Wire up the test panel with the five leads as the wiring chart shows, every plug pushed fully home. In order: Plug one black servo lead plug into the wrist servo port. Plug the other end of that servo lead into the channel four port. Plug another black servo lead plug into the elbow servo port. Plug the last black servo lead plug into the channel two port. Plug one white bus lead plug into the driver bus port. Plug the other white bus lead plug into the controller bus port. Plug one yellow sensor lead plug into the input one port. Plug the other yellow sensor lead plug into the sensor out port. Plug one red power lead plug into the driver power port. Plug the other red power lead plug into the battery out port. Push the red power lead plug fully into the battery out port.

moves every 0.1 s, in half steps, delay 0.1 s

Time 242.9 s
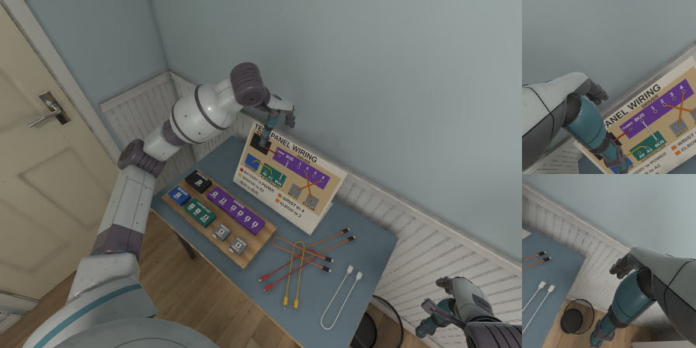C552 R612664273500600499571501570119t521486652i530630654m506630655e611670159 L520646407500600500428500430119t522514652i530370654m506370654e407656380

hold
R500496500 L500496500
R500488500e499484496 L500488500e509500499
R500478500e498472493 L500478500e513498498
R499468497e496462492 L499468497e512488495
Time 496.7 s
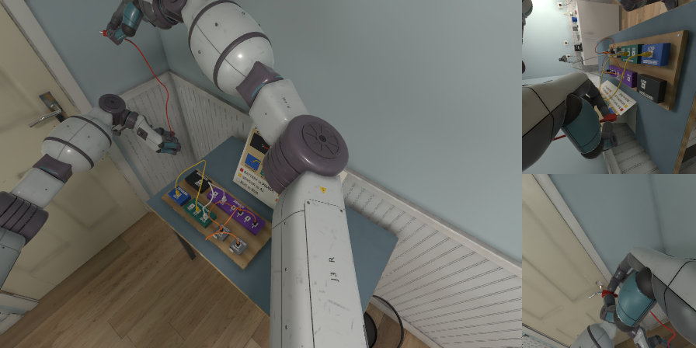C552 R406575416422553468463501593000t526542633i527569636m509556578e521579318 L424677422568557546449492586000t524459633i528431635m509446592e355635314

Lm500500496
Lt503481491i503516490m500500496
Lm500500496
Lm500500496
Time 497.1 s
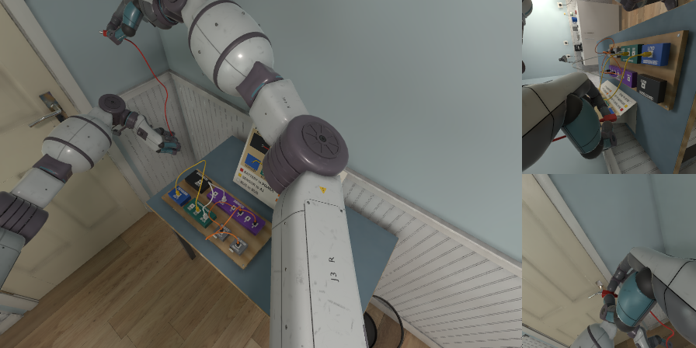C552 R406575416422553468463501593000t526542633i527569636m509556578e521579318 L424677422568557546449492586000t524458633i528432634m509445589e355635314

hold
R504508495 L500510500m500500496
R512524487 L500526500498502499500
R525546479 L503546497492506498500t504481491m500500496
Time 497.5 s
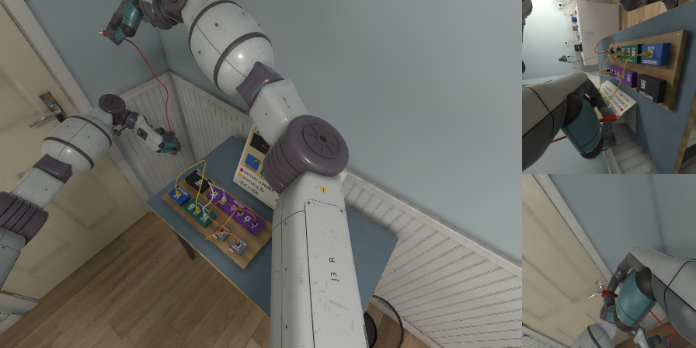C552 R406576415422553468463501593000t526542633i527569636m509556578e522579318 L424678422568557546449492586000t523458632i528432634m509444585e355635314

R534562471e569544492 L508562496489508496500
R541572469t500510495i502491495e575548488 L511570491487508496500m500500497
R542574465t500512494i502489494e574550483 L515570486487510496500
R539574462t500513494i502488493e569550479 L519566479487510496500
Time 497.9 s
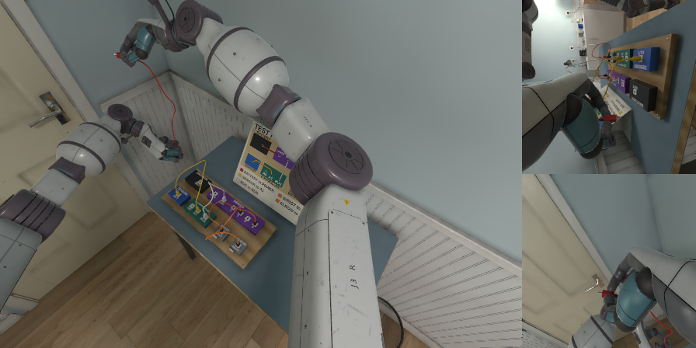C552 R413589409421553469464501593000t526542633i527570636m509556578e536588316 L425690421572558538453500588000t522457632i528432634m509444581e364638317

R537574461t501515492i503486491e563550478 L523562474486510498500
R536570465t502514493i503486492e555546477 L531554468486510498500
R532562470t502510495i502490494m500500499e546540479 L541544462484510497500
R526546477t501508496i500492495e534530483 L546532460488508498500
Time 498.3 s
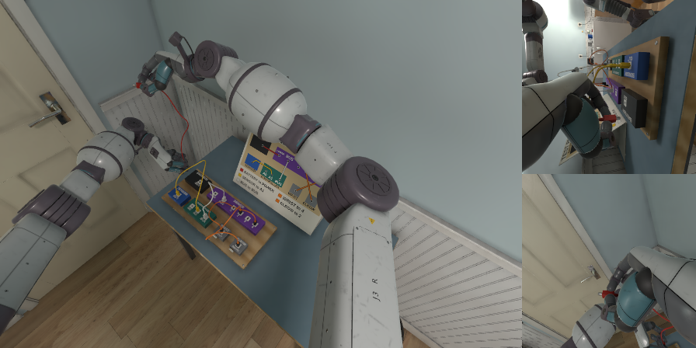C552 R421605401421553469463501593000t525543633i528570636m509556578e551599312 L430704414576559526461511591000t522457632i528432634m509444580e378639322

R517534484e523522488 L548520460
R507518490m500500501e513512493 L540510464
R500506494e503504497 L528504471
L518502483
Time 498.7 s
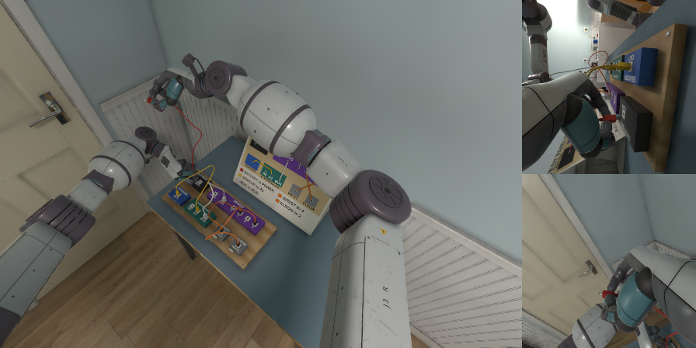C552 R425612397421553469463501593000t524543633i527570636m509556578e556604309 L440709406577560520464516592000t522457632i528432635m509444580e376646317

hold
hold
hold
hold
